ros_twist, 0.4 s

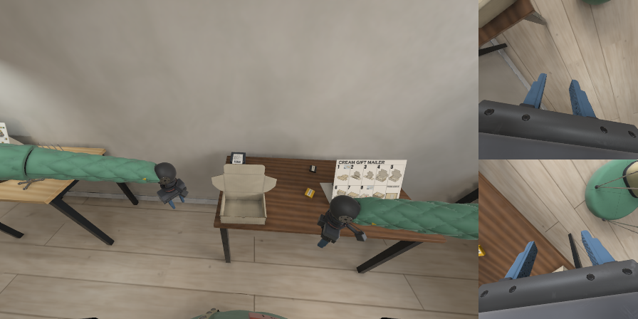R 432 -349 221, 0 0 -100, -86 51 0, 74. L 583 298 232, 0 0 -100, -73 68 0, 39. Base. Head 0 41. Camera 146 -1 903, 75 0 -67, 0 -100 0

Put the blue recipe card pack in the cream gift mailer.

right_twist: {linear: {x: 0.000, y: 0.001, z: 0.000}, angular: {x: 0.00, y: 0.00, z: 0.00}}
right_gripper: {position: 0.074}
left_twist: {linear: {x: 0.009, y: 0.030, z: 0.001}, angular: {x: 0.00, y: 0.00, z: -0.05}}
left_gripper: {position: 0.039}
cmd_vel: {linear: {x: 0.004, y: -0.051}, angular: {z: 0.042}}
head: {pan: 0.00, tilt: 0.00}
